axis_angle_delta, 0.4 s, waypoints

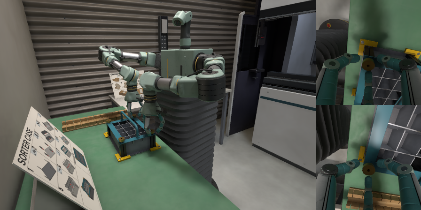R 358 -95 94, 0 0 -100, 89 -45 0, 42, tips 0 -29 146, 25 14 147, -25 15 146. L 401 142 93, 0 -1 -100, 85 53 -1, 42, tips 0 29 146, 25 -15 146, -25 -14 146. Base. Camera 840 750 472, -59 -74 -32, -78 63 -3

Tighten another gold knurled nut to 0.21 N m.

right position: 0.0 0.0 -0.1; rotation: 0.00 0.00 1.00 57.6; gripper: 4.2; thumb: 0.0 0.1 0.0; index: 0.0 0.0 0.0; middle: 0.0 0.0 0.0
left position: 0.0 0.0 0.0; rotation: 0.00 0.00 1.00 59.0; gripper: 4.3; index: 0.0 -0.1 0.0; middle: -0.1 -0.1 0.0
base: 0.0 0.0 -0.1
